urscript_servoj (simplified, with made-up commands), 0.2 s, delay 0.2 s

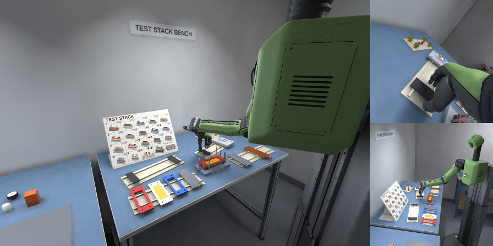R joints 2 38 83 -98 103, 364 -523 54, -3 -3 -100, -33 -94 4, 47, tips 15 16 124, 23 78 125, 6 78 125, -10 40 66. Torso joints 829. Base. Camera 143 435 559, 33 -89 -32, -94 -35 1
servoj([0.0419, 0.6548, 1.4542, -1.7138, 1.7994])
rq_move(131)
set_thumb([0.015, 0.016, 0.124])
set_index([0.023, 0.078, 0.125])
set_middle([0.006, 0.078, 0.125])
set_ring([-0.010, 0.040, 0.066])
set_torso([0.829])
set_base([0.000, 0.000, 0.0000])

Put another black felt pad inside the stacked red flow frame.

servoj([0.0417, 0.6763, 1.4070, -1.7208, 1.8822])
set_middle([0.006, 0.077, 0.125])
set_ring([-0.010, 0.040, 0.065])
